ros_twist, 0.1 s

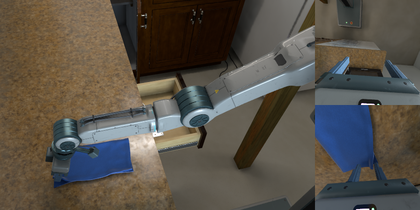R 849 -281 213, 28 -2 -96, 19 98 4, 40. L 451 379 523, 0 0 -100, 0 100 0, 110. Camera 722 227 1143, -21 -59 -78, -96 27 6

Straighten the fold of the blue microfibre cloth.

right_twist: {linear: {x: -0.119, y: 0.003, z: 0.035}, angular: {x: -0.21, y: 0.05, z: 0.75}}
right_gripper: {position: 0.049}
left_twist: {linear: {x: 0.000, y: 0.000, z: 0.000}, angular: {x: 0.00, y: 0.00, z: 0.00}}
left_gripper: {position: 0.110}
